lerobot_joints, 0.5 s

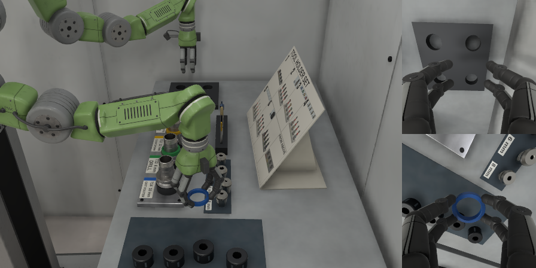R joints 3 -13 72 42 43 -124 14, 516 -216 108, 1 0 -100, 89 45 1, 38, tips 19 -27 146, 18 27 146, -18 26 146, -18 -28 146. L joints 39 17 41 44 134 128 2, 485 522 119, 0 0 -100, 6 100 0, 52, tips 18 34 147, 18 -34 147, -18 -34 146, -18 35 147. Torso joints 824. Base. Camera 532 -1004 812, 0 83 -55, 100 -1 -3
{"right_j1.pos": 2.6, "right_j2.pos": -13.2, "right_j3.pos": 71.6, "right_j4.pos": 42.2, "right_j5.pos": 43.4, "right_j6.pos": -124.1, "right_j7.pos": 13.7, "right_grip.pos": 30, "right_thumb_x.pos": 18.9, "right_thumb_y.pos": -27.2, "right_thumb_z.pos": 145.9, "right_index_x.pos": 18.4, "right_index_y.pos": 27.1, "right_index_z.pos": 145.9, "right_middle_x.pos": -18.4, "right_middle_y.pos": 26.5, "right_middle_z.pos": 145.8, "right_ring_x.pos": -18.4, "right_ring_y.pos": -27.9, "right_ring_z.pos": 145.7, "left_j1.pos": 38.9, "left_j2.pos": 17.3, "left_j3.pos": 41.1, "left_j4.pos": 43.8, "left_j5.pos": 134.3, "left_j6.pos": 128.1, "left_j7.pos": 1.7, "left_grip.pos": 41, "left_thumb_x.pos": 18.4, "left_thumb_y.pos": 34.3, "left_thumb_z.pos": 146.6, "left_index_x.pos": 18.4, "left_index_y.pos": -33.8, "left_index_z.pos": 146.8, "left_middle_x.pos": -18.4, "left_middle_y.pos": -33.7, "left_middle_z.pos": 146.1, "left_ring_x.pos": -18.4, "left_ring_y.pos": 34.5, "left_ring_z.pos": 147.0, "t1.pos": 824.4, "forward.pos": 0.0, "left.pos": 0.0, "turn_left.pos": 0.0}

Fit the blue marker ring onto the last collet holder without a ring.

{"right_j1.pos": -13.0, "right_j2.pos": -31.0, "right_j3.pos": 87.3, "right_j4.pos": 49.7, "right_j5.pos": 50.0, "right_j6.pos": -134.2, "right_j7.pos": 35.8, "right_grip.pos": 18, "right_thumb_x.pos": 18.8, "right_thumb_y.pos": -14.6, "right_thumb_z.pos": 142.3, "right_index_x.pos": 18.4, "right_index_y.pos": 8.2, "right_index_z.pos": 140.4, "right_middle_x.pos": -18.4, "right_middle_y.pos": 8.6, "right_middle_z.pos": 140.4, "right_ring_x.pos": -18.4, "right_ring_y.pos": -9.0, "right_ring_z.pos": 140.2, "left_j1.pos": 38.8, "left_j2.pos": 17.7, "left_j3.pos": 40.2, "left_j4.pos": 44.8, "left_j5.pos": 133.8, "left_j6.pos": 128.8, "left_j7.pos": 1.3, "left_grip.pos": 41, "left_thumb_x.pos": 18.4, "left_thumb_y.pos": 34.3, "left_thumb_z.pos": 146.5, "left_index_x.pos": 18.4, "left_index_y.pos": -34.3, "left_index_z.pos": 146.1, "left_middle_x.pos": -18.4, "left_middle_y.pos": -34.4, "left_middle_z.pos": 146.5, "left_ring_x.pos": -18.4, "left_ring_y.pos": 34.4, "left_ring_z.pos": 147.0, "t1.pos": 822.8, "forward.pos": 0.1, "left.pos": -0.1, "turn_left.pos": 0.0}
